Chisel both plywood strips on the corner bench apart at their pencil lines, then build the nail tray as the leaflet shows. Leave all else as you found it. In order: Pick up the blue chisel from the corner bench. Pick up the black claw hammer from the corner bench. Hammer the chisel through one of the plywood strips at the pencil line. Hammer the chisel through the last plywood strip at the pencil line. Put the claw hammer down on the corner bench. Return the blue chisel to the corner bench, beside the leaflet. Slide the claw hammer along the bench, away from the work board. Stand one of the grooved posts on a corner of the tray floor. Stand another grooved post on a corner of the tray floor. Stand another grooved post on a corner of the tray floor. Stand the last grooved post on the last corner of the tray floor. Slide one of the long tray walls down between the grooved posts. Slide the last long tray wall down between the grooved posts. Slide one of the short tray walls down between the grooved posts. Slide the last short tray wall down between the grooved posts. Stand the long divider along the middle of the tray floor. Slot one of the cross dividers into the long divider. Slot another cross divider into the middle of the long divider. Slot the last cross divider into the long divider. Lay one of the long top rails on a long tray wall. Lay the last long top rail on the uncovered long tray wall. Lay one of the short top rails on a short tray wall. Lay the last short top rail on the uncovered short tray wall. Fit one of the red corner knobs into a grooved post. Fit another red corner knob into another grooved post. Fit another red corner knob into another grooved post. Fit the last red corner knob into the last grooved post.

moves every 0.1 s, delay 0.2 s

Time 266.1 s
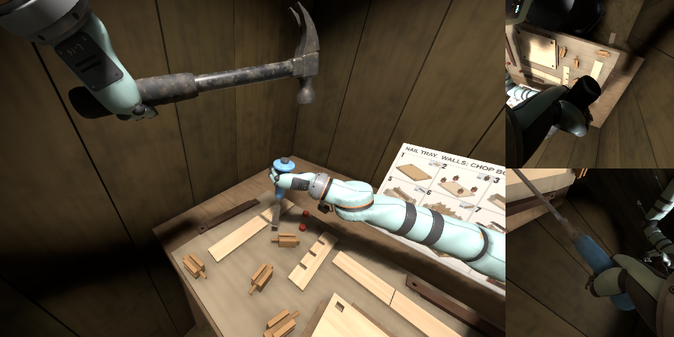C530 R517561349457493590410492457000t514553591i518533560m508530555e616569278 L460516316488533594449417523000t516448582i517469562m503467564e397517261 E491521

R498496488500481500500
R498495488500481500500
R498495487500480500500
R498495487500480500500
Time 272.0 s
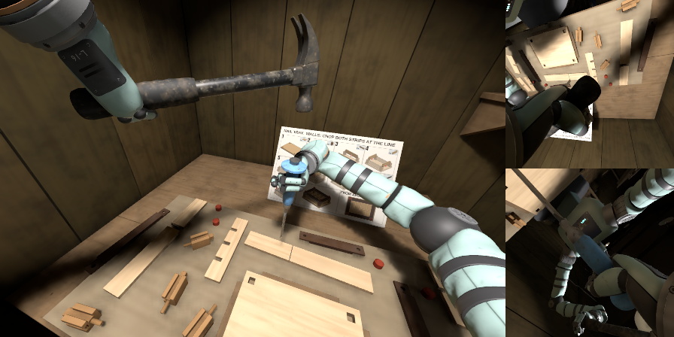C530 R510555323403493475525492404000t514553591i518533560m508530555e590566299 L460516316487530595453414520000t516448582i517469562m503467564e398517261 E491521

R520525484 L517512484499501487500
R509526493500501500500 L516511485499501488500
R500519498 L508507491499501491500
R498510499
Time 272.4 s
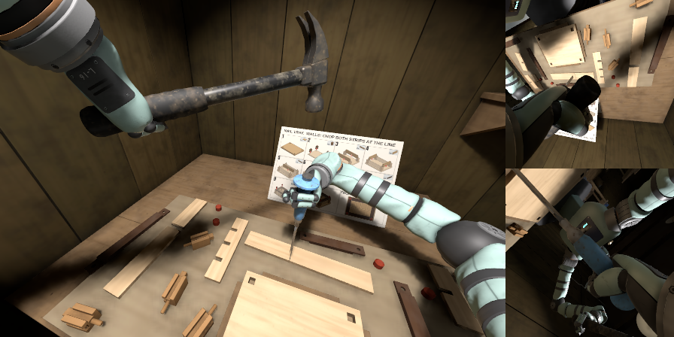C530 R517566318402493481519492402000t514553591i518533560m508530555e600572293 L466522311490533594443421522000t516448582i517469562m503467564e396519262 E491521

R498505498
R499504497
R500503497
R500505498
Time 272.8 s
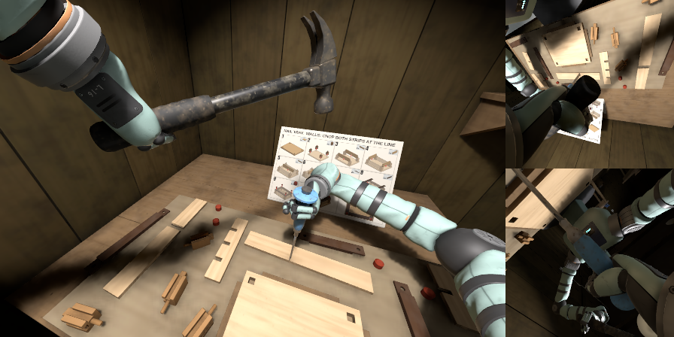C531 R517570318402493481520492402000t514553591i518533560m508530555e600573292 L467523310491534594442422523000t516448582i517469562m503467564e396520262 E491521

hold
hold
hold
hold
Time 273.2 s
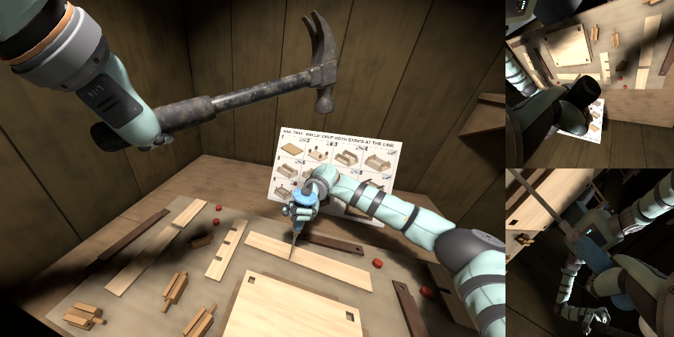C530 R517571318402495481520492402000t514553591i518533560m508530555e600573294 L467523311492533594442422523000t516448582i517469562m503467564e396520263 E491521

hold
hold
L502496497
L504508496500500499500
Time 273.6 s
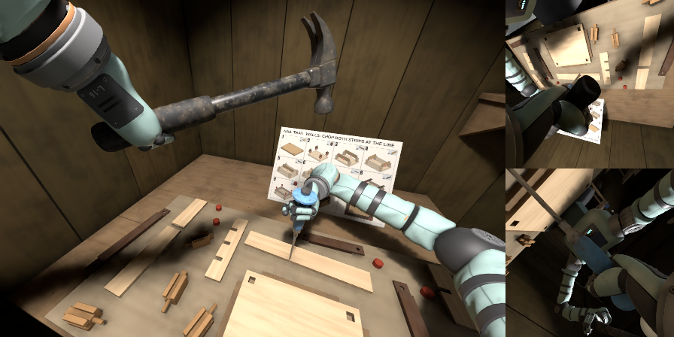C530 R517571318402496481520492402000t514553591i518533560m508530555e600573293 L467523311492534594442422523000t516448582i517469562m503467564e396520263 E491521

L506569498497500520500
L506611498495500534500
L502520499499500504500
L498406500503500467500e486488479
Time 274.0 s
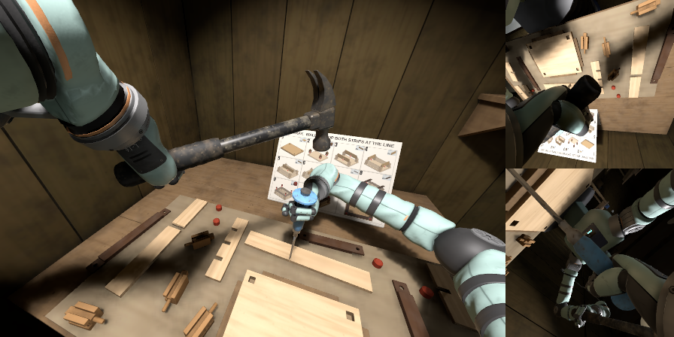C530 R517571318402496481520492402000t514553591i518533560m508530555e600573294 L468550310482532593467409525000t516448582i517469562m503467563e401524269 E491521

L495408497504500468500
L496472495502500487500t506486483
L502564499497501519500
L506611502495500536500t506486483
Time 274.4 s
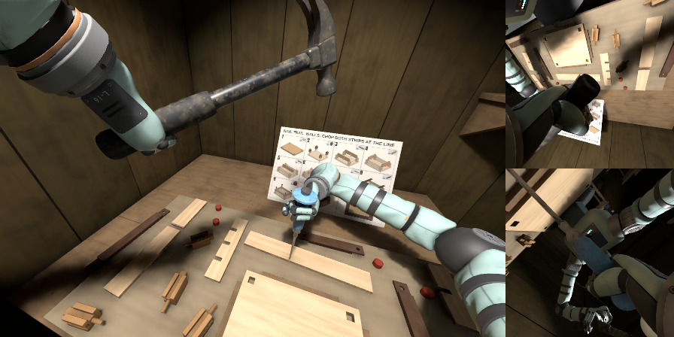C530 R517571318402496481520492402000t514553591i517533560m508530555e600573294 L467525310491534594442422523000t516448582i517469562m503468563e397520263 E491521

L504519502499500505500
L499407500504500468500t505486483
L494408495504500469500
L496471494502500487500
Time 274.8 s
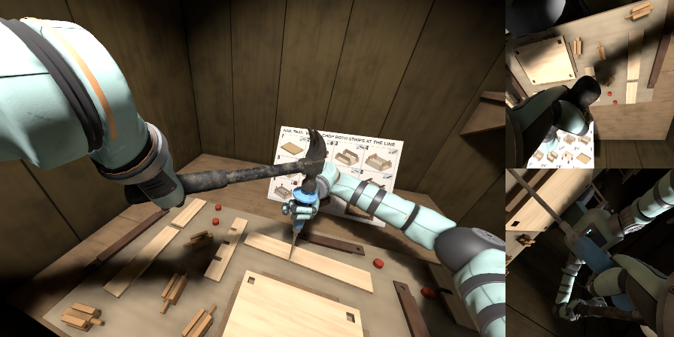C531 R517570318402496481520491402000t514553591i517533560m507530555e599572292 L468532310488534593451417524000t516448582i517469562m503466565e397520263 E491521

L502564499498501518500e508516517
L506612502495500536500e524521532
L504520503499500506500e505504506
L499407500504500468500e486486478
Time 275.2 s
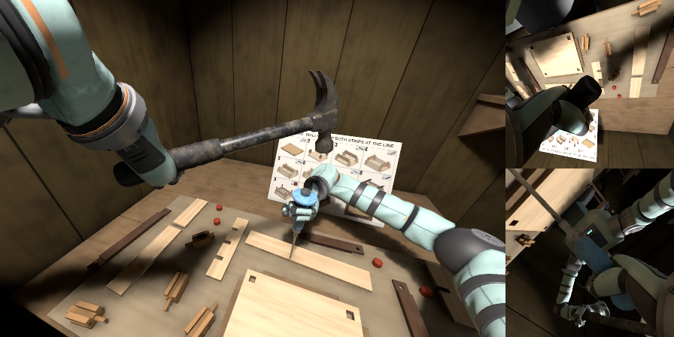C530 R517571318402496481520492402000t514553591i517533560m507530555e600573294 L468549310482533593466409526000t516448582i517469562m503467563e401524269 E491521

L494407495504500468500e488487480
L495471494502500487500e496500495
L502565499498501518500e508515516
L506612503495500536500t506486483e522520530
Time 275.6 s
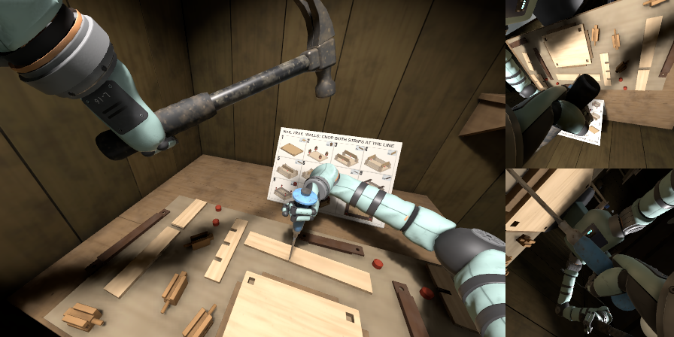C530 R517571318402496481520492402000t514553591i517533560m507530555e600573294 L467525310491534594442422523000t516448582i517469562m503468563e397520263 E491521

L504520502499500506500e505503505
L499407499504500468500e485486477
L494407495504500468500t505486483e488487480
L495471494502500487500e495502496
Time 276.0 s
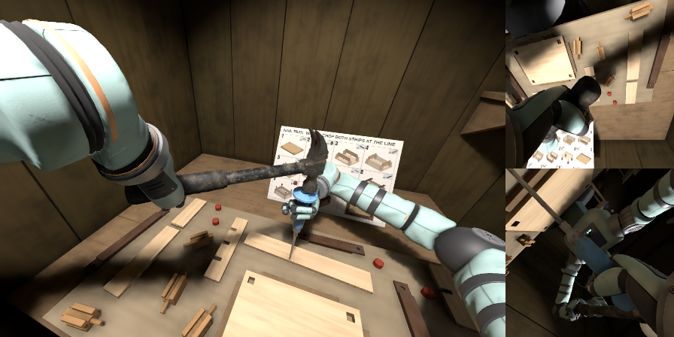C530 R517571318402496481520492402000t514553591i517533560m507530555e599573293 L468527310489534593446419523000t516448582i517469562m503467564e397520263 E491521

L502564499498501518500
L506612503495501536500
L504519503499500506500
L499406500504499468500
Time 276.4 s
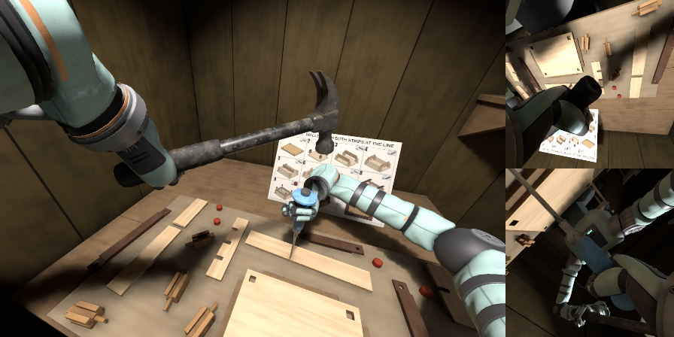C530 R517571318402495481520492402000t514553591i517533560m507530555e600573293 L468551310482533593467409526000t516448582i517469562m503468563e400524269 E491521

L495407495504500468500
L496471494502500487500
L502564499497500518500t506486483
L506610502495500536500e524519531
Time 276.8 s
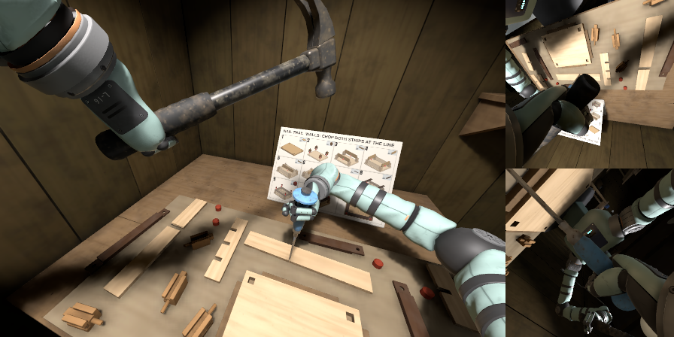C530 R517571318402496481520492402000t514553591i517533560m507530555e601573294 L468529310489534594446419523000t516449582i517469562m503468563e397520263 E491521

L503518502499500506500e506505507
L499406500504500468500e485487478
L494407495504500468500e488489481
L495459494503500483500e494499493
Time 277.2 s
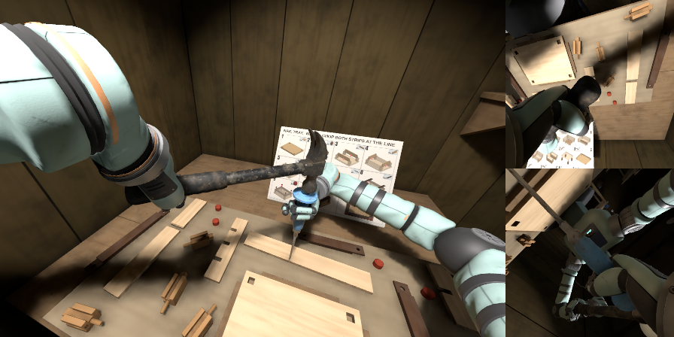C530 R517571318402496481520492402000t514553591i517533560m507530555e599573293 L468527310489534593446419523000t516448582i517469562m503467564e397521264 E491521

Lt504486483
L501497502m500501495
L502496501500500496500
hold
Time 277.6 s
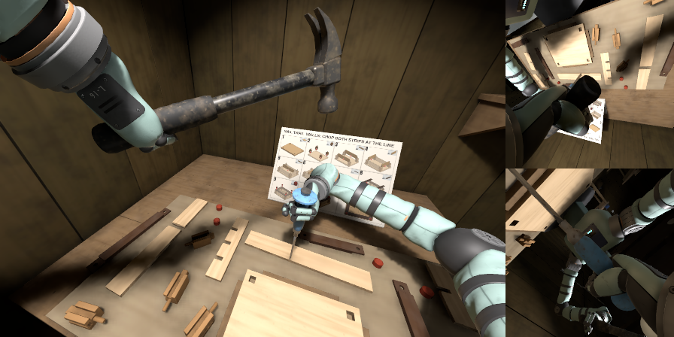C530 R517571318402496481520492402000t514553591i517533560m507530555e600573293 L467523310491534594442422523000t515448582i517469562m503467564e397520262 E491521

Lt506486483
hold
hold
hold
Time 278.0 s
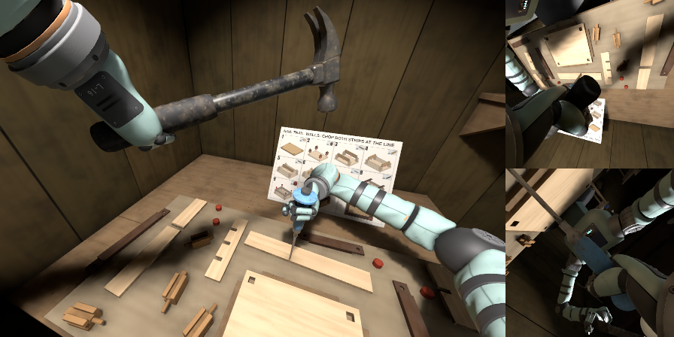C530 R517571318402496481520492402000t514553591i517533560m507530555e600573293 L467523310492534594442422523000t516448582i517469562m503467564e397519262 E491521

L501499499
L502511499500500500500
L504571499497500520500
L505611499495500534500
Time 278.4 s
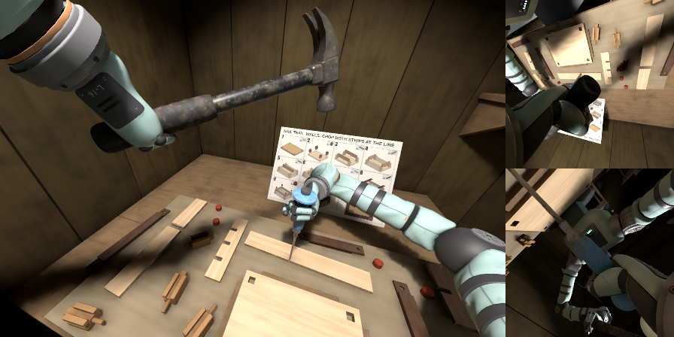C530 R517571318402496481520492402000t514553591i517533560m507530555e600573293 L468525310491533594443421523000t516448582i517469562m503467564e397520263 E491521

L502520499499500505500
L498408500503500468500e486488479
L495409497503500468500e488490482
L496473495502500487500
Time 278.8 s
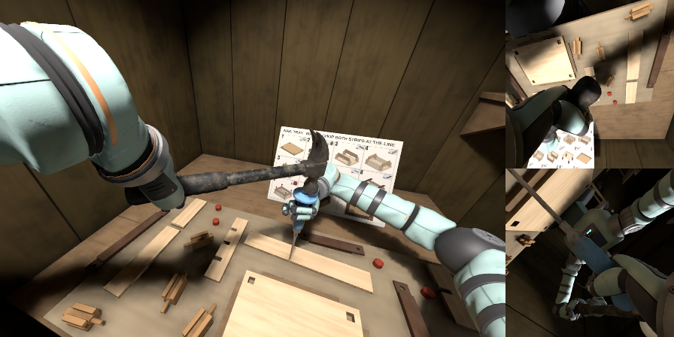C530 R517571318402496481520492402000t514553591i517533560m507530555e599573293 L468532310488534593451416524000t516448582i517469562m503466565e397520263 E491521

L502565499498500518500
L505612502495500536500
L503519502499500506500
L499406499504500468500e486488479
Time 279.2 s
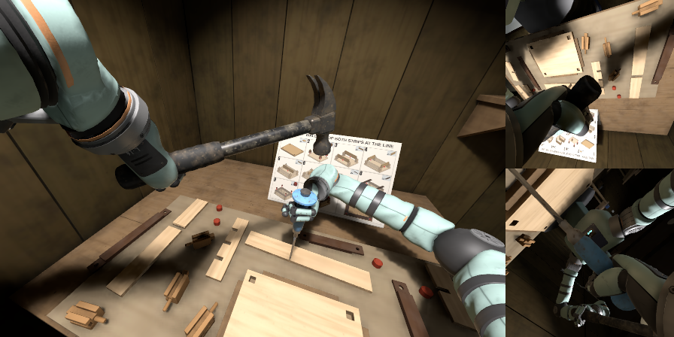C530 R517571318402496481520492402000t514553591i517533560m507530555e600573294 L468550310482533593466409525000t516448582i517469562m503468564e401524269 E491521

L495408495504501468500e489490482
L496472495502501487500
L502564499498501519500
L506612502495500536500
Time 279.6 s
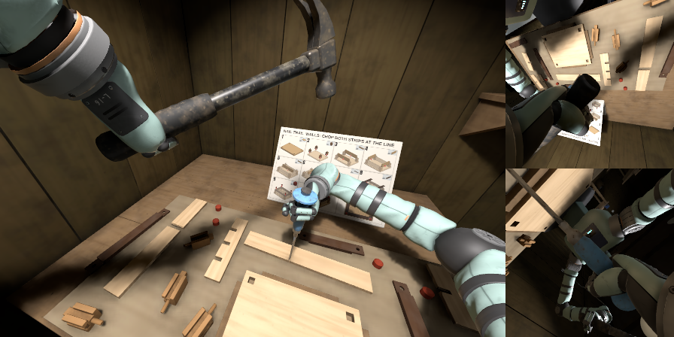C530 R517571318402496481520492402000t514553591i517533560m507530555e601573294 L468529310490533594446419523000t516449582i517469562m503468563e397520264 E491521

L503520502498499505500
L499406500504500468500e487487479
L495408495504500469500
L496472494502500487500
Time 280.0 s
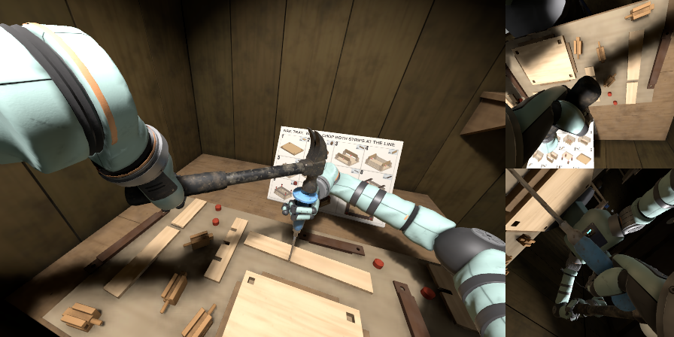C531 R517571318402496481520492402000t514553591i517533560m507530555e599573292 L468532310488534593451416524000t516448582i517469562m503466565e397520263 E491521

L502564499498501518500
L506611502495500536500
L503519502499500506500
L499407500504500468500t506486483
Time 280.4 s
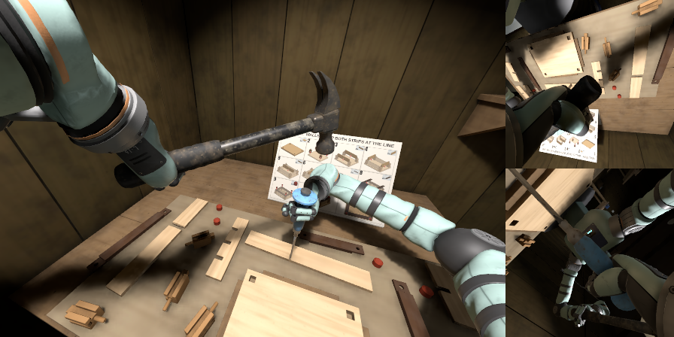C530 R517571318402495481520492402000t514553591i517533560m507530555e600573294 L468550310482533593466409525000t516448582i517469562m503467564e401524269 E491521

L495408495504500468500t506486483
L496470494502500487500
L502564499497500519500
L506611502495500536500e524520532
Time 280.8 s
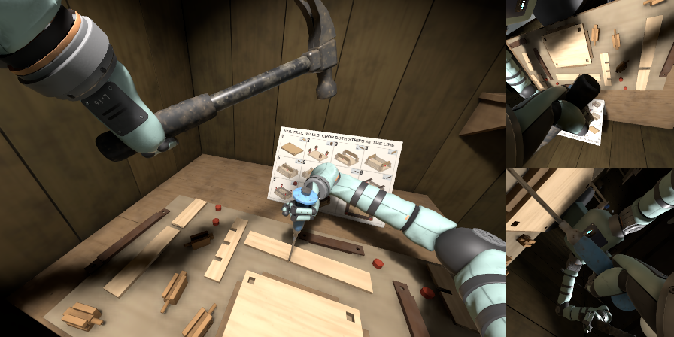C530 R517571318402496481520492402000t514553591i517533560m507530555e600573294 L468525309491534594442422523000t516449582i517469562m503468563e397520263 E491521

L503518502499500505500e505506507
L499406500504500468500e486488479
L494408495504500469500
L495472494502500487500
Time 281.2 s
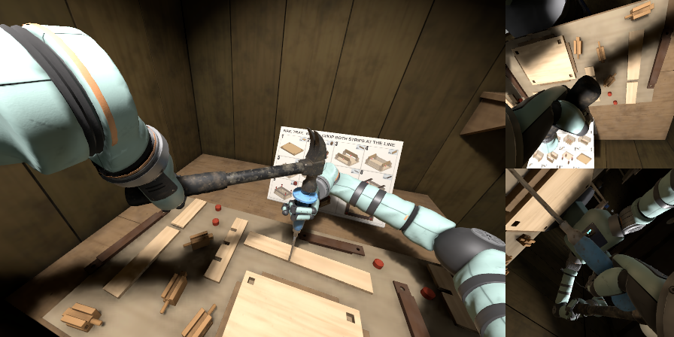C531 R517571318402496481520492402000t514553590i517533560m507530555e599573292 L468532310488534593451416524000t516448582i517469562m503466565e397520263 E491521

L502564499498501518500
L507611502495500536500
L504519502499500506500
L499406500504500468500
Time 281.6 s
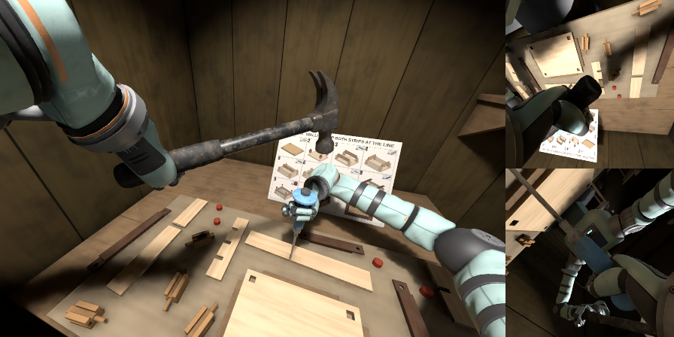C530 R517571318402495481520492402000t514553590i517533560m507530555e600573294 L468550310482533593466409525000t516449582i517469562m503468564e401524269 E491521

L494408495504500468500
L496470494502500487500
L502564499497500519500t505486483e511515519
L506611502495500536500m500501496
